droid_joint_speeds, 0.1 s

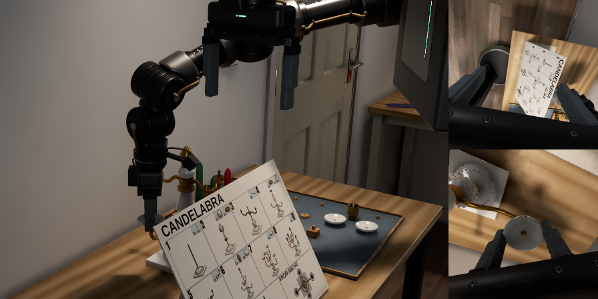R joints 80 -9 -122 39 -62 16 138, 617 -58 953, 0 0 -100, -11 99 0, 55. L joints 138 42 -121 126 -73 30 -130, 419 295 1308, 0 0 -100, 87 -50 0, 110. Torso joints 929. Camera 399 1167 1507, 5 -95 -31, -100 -7 3

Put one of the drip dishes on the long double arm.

[0.00, 0.00, 0.00, 0.00, 0.00, 0.00, 0.00, 0.36, 0.00, 0.00, 0.00, 0.00, 0.00, 0.00, 0.00, 0.00, 0.000]
